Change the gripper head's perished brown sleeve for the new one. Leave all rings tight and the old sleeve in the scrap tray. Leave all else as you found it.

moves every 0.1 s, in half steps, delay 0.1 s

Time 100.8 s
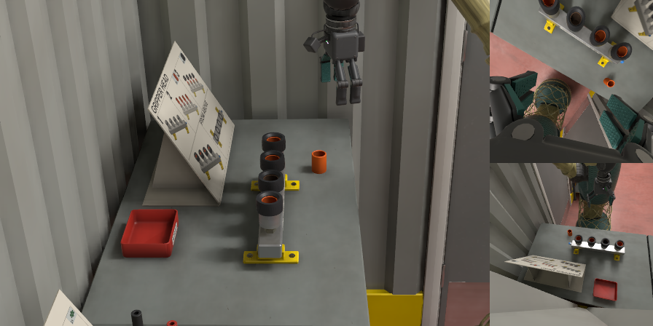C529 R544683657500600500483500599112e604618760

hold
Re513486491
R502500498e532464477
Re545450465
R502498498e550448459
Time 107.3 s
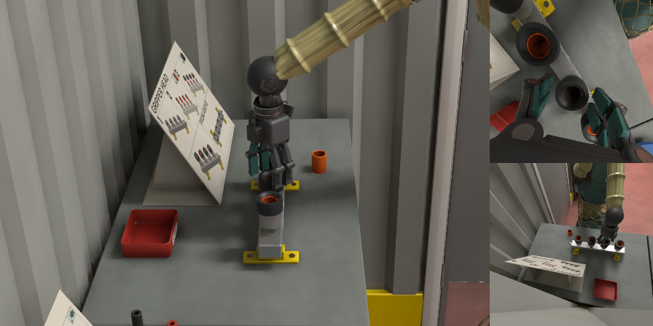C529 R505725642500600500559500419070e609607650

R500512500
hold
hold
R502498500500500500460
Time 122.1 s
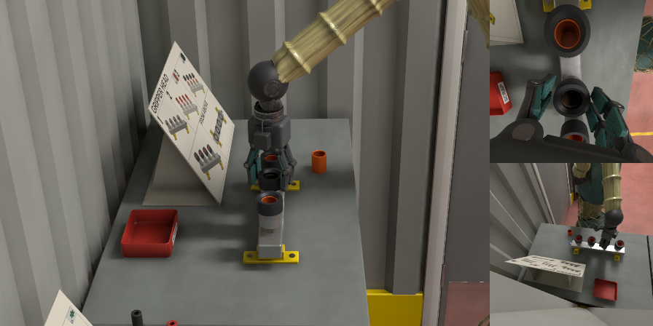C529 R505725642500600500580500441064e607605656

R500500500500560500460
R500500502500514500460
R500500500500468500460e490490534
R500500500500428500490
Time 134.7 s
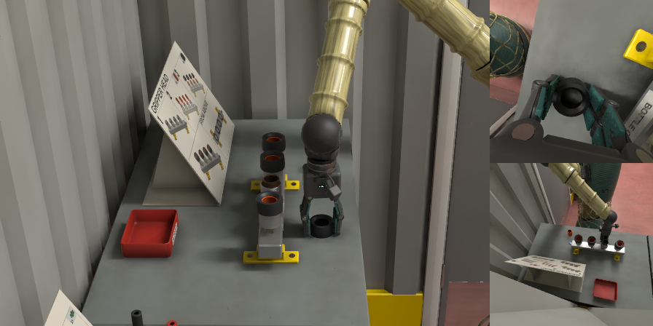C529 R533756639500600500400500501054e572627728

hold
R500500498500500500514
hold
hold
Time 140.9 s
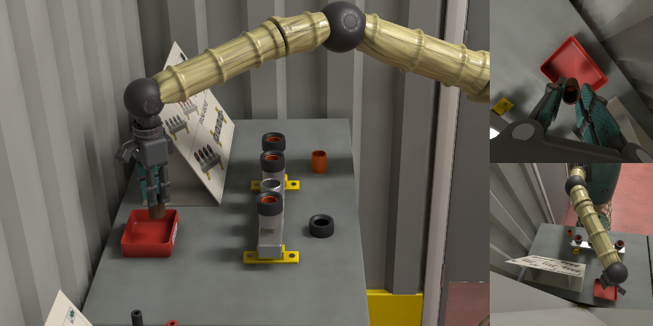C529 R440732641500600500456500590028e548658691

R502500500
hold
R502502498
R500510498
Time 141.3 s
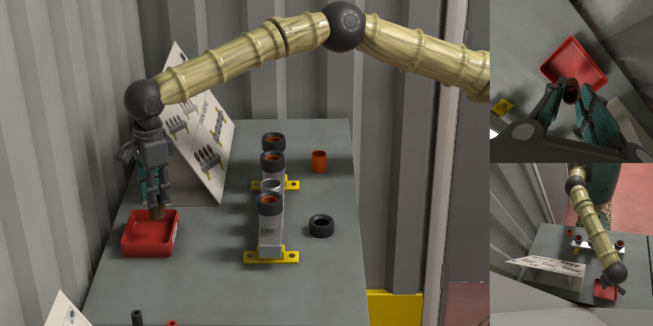C529 R440733641500600500456500590028e548658691

R500518500
R500536500
R500550500e492520508
R500548498e492520508
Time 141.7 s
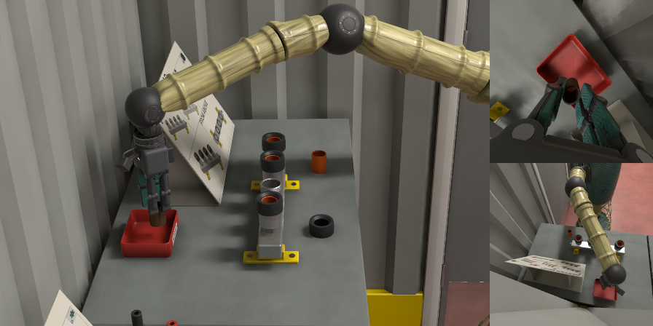C529 R440740641500600500456500590028e547660691

R500536500
R502522500
R502514500500500500526
hold
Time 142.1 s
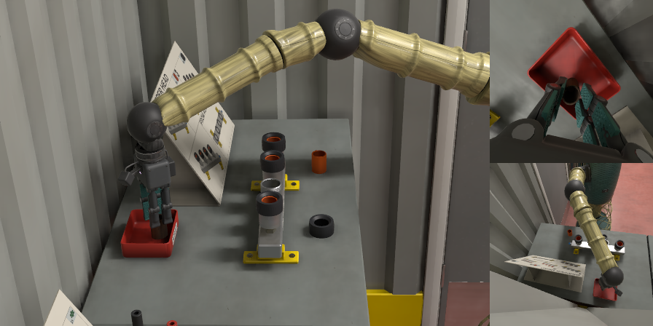C529 R440746641500600500456500590028e546663692

R500502500
hold
hold
hold
R502488498
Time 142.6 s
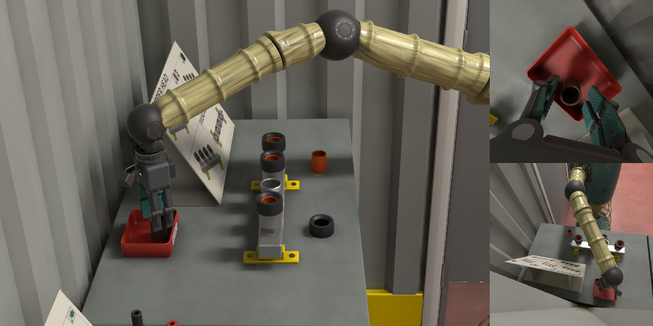C529 R440747641500600500456500590054e546663692

R502474498500502500508
R502450500500508500500
R504432500500514500500
R512412503500524500500
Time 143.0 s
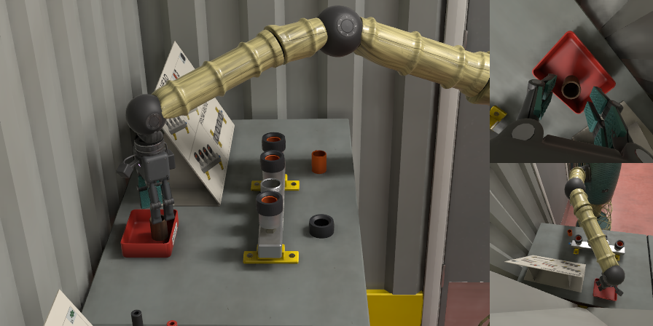C529 R440737641500600500461500592062e548658691

R526404505500532500500
R547412512500534500500e539426528
R569432520502534498500e550416545
R585456526500534498500
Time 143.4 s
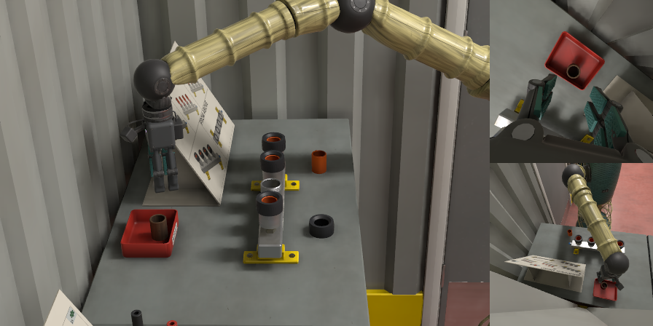C529 R450719643499600500485500599062e557642697

R595474529500532500500
R603488531500530498500
R604496533500528498500
R602500537500528498500e568434550
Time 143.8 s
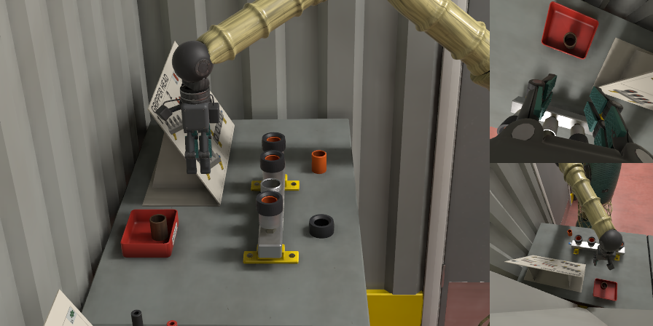C529 R471715650499600500508500600062e572623708

R600500541500528498500e568442548
R598500545500528498500e570446546
R596500549500528498500e570448542
R593500555500528498500e572452540
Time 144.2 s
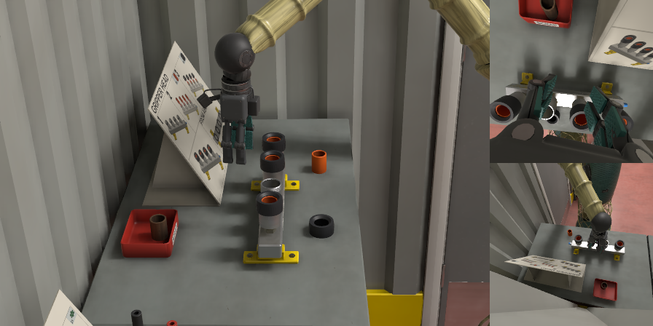C529 R493715660499600500530501595062e588610719

R589500561500530496500e572456540
R585500566500530496500e572462540
R580500570502528498500e574466538
R576500576502528498500
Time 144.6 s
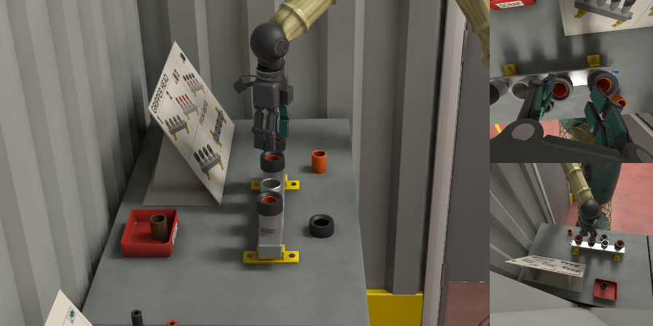C529 R511716674499600500550501587062e604601728

R572500582500528498500
R568500584500526498500
R564502579502526498500
R545508554502518496500e552468457
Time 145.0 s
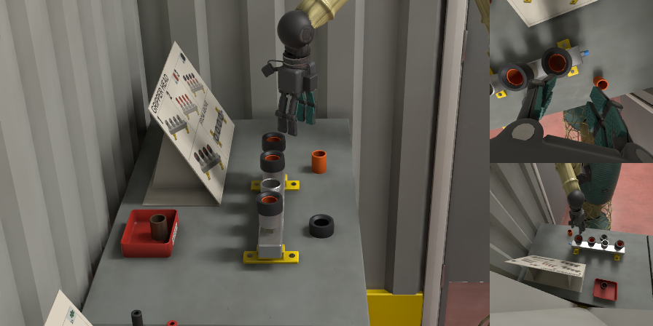C529 R526716692499600499567501574062e621596736

R525508527502510498500e536458382
R509504513502508500500e527466373
R507502512502506500500e516482423
R511506521500506500500e510492466
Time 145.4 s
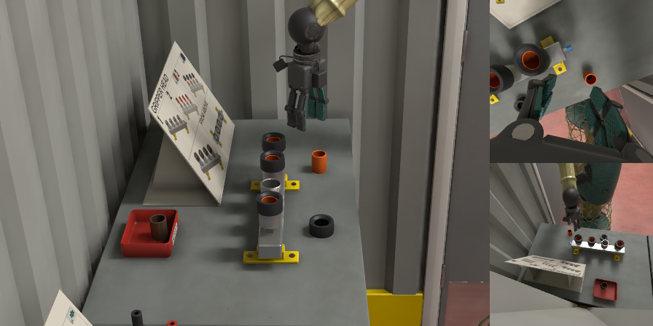C529 R530717697500600500572500570062e627589715

R511508521500506500500e509494484
R513506515502506500500e509496488
R513504513502508500500e507496484
R511506517500508500500e507496478
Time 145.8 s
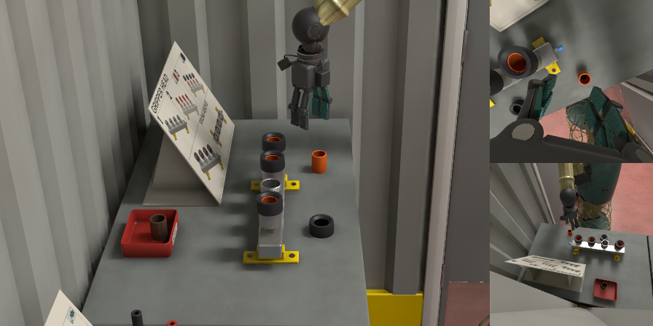C529 R533718701500600500576500566062e629588712

R511510517500508500500e505498476
R521534525500518500500e495500480
R530562538500528500500e481504483
R524576533500530500500e465510484
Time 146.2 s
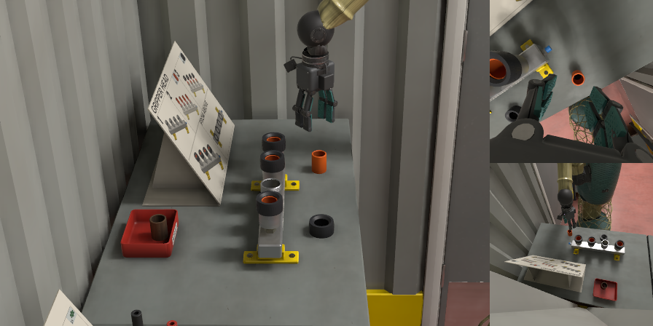C529 R537726707500600500584500555062e628588708

R513574519500526500500e457514484
R506554506502518500500e463514486
R502532500502510500500e474510491
R502514500e486504493
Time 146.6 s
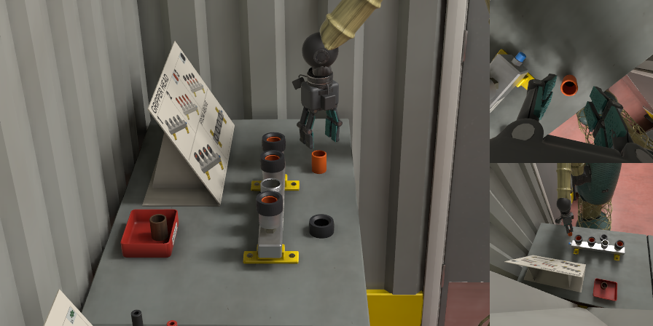C529 R539738709500600500591500542062e620591705

R500504500e496502498
hold
hold
hold
hold
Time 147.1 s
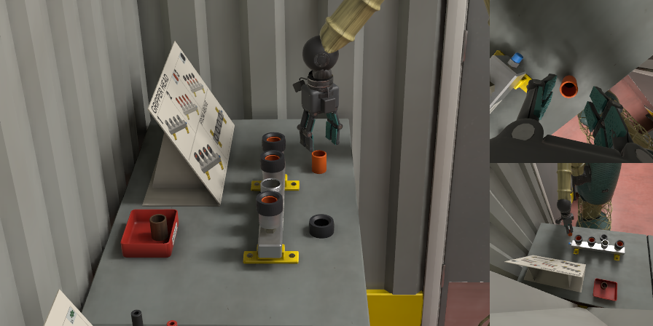C529 R539739709500600500591500542062e620591705

R498506496
R496516494
R496528494
R498534496
R498530498
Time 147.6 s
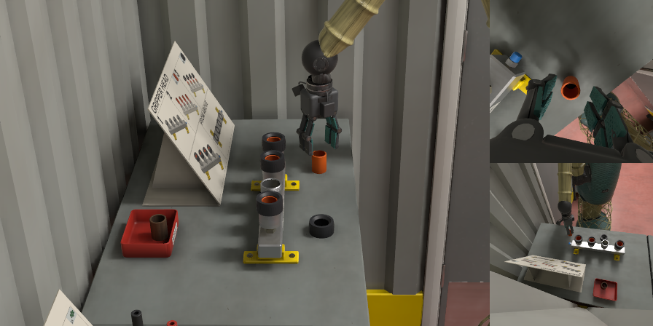C529 R538743708500600500591500542062e615593704

R500520498
R500510498
hold
hold
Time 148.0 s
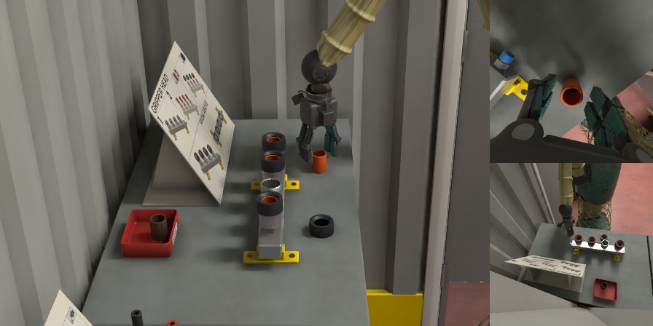C529 R538747708500600500591500542062e612594704

R500498500500500500467
hold
R502500500
hold
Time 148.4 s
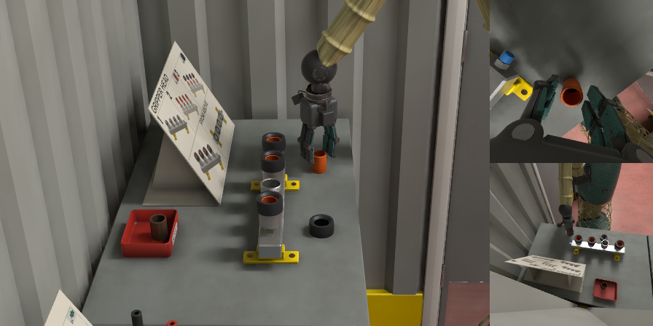C529 R538747708500600500591500542033e613594704

hold
hold
R500490500
R500476500
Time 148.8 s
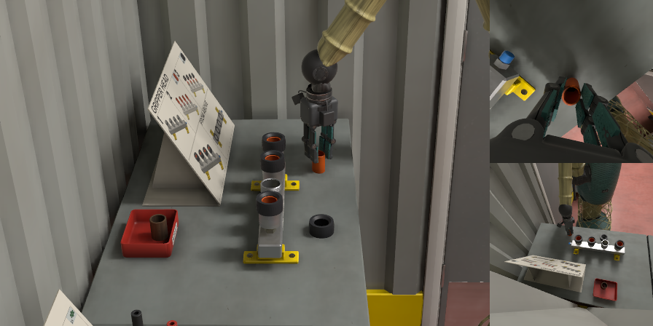C529 R538747708500600500591500542029e613594704

R500454498
R500432498
R502412498
R500402496e570476502
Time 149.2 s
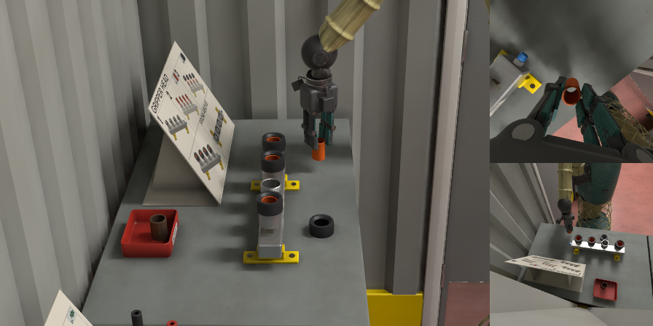C529 R538733708500600500591500542029e624590703

R495398488e565480485
R487402473e549486436
R475416449e528494419
R466436428e507502436
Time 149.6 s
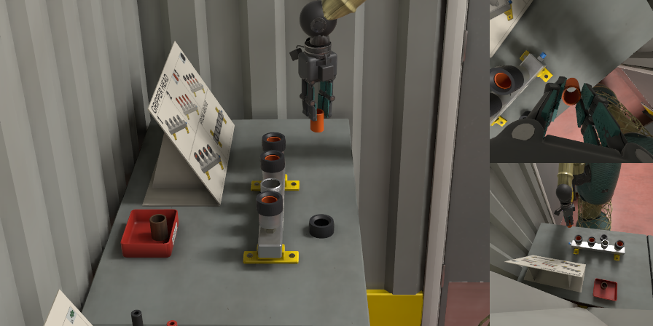C529 R535712702499600500591500542029e635586693

R458462418
R453482409
R451494403
R453500401
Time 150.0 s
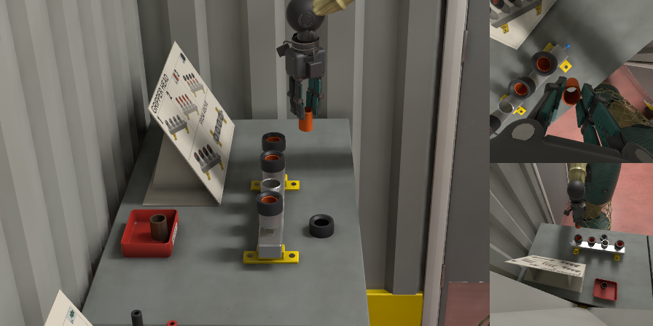C529 R526706683500600501591500542029e631589681

R453502405
R453502405
R453502403
R453504403
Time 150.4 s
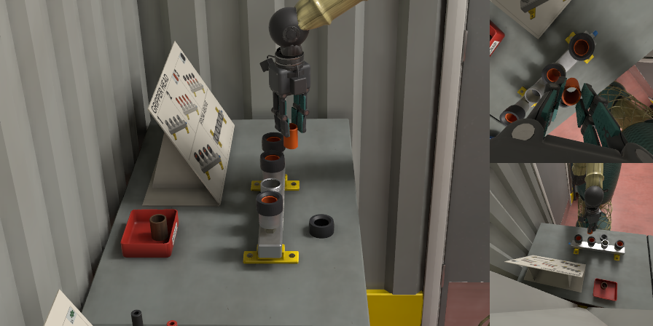C529 R515706662500600501591499542029e623594669

R455508410
R456514416
R467522434498500500500
R478526455
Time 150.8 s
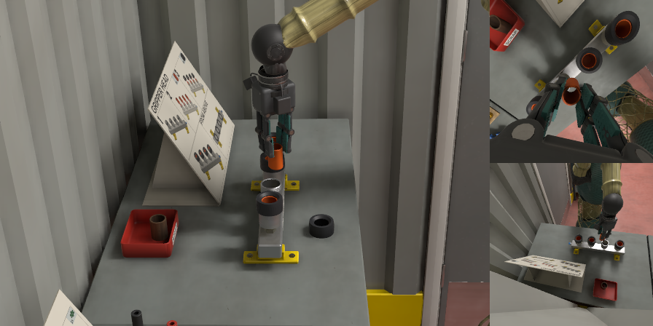C529 R506709644501600501591499542029e614600660

R489520479
R498512496
R502504500
hold
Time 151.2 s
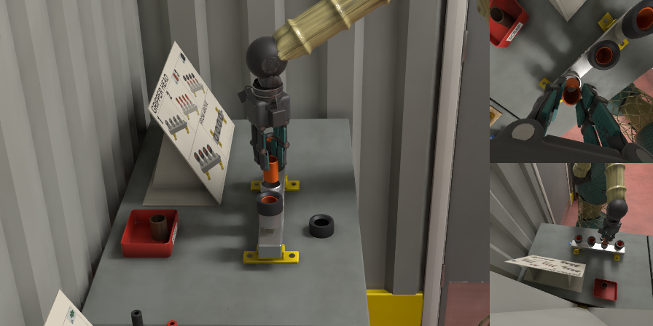C529 R505712642500600500591500542029e612602658

R500500500
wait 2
R500504500
R500508500
R500512500
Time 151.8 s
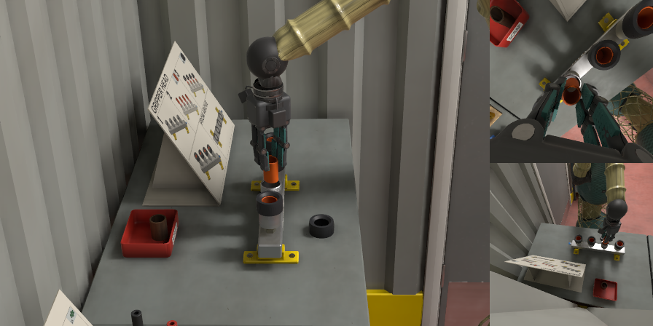C529 R505713642500600500591500542029e612602658

R500516500
R500520500
R500524500
R500526500
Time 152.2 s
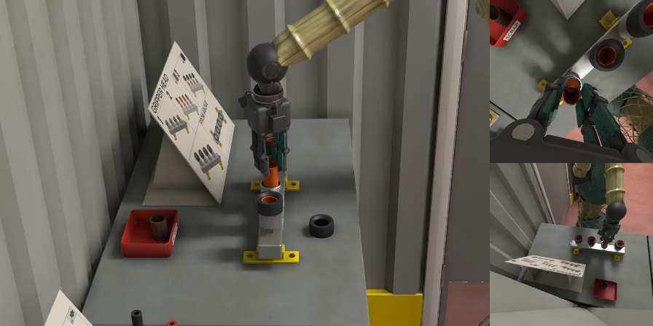C529 R505717642500600500591500542029e610603658

R500526500
R500524500
R502520500
R502514500
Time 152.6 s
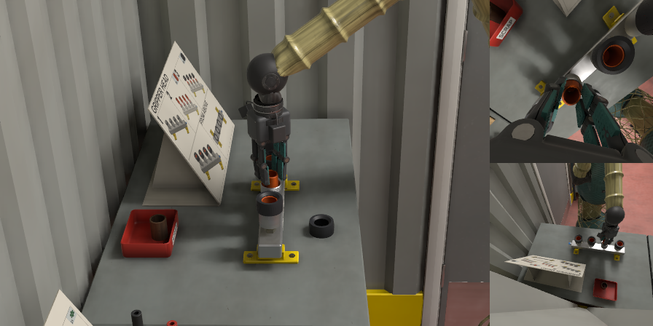C529 R505722642500600500591500542029e608604657

R500510498
R500506498
hold
hold
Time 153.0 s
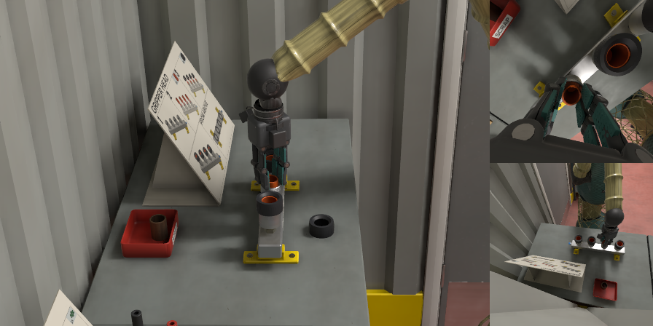C529 R505724642500600500591500542029e607605657

R500500500500500500523
R500500500
hold
hold
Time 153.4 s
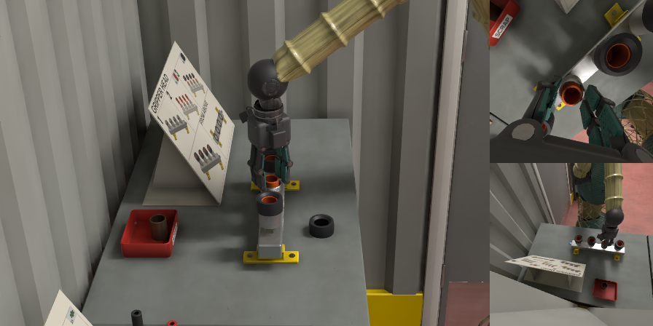C529 R505724642500600500591500542052e607605657

R500498500
R500488500
R502474500500494500524
R504454500500470500500
